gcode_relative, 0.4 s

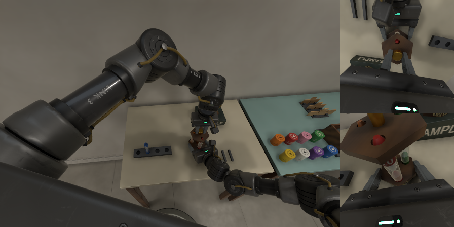R 528 -30 18, 74 45 -50, 52 -86 0, 83. L 535 -26 139, 0 0 -100, -30 96 0, 25. Base. Head 15 51. Camera 124 19 756, 61 16 -78, 25 -97 0

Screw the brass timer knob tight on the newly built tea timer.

T1 G91 G1 X0.0 Y0.0 Z0.0 A0.0 B0.0 C0.0 S76.9
T2 G91 G1 X0.0 Y0.0 Z0.0 A0.0 B0.0 C9.3 S40.4
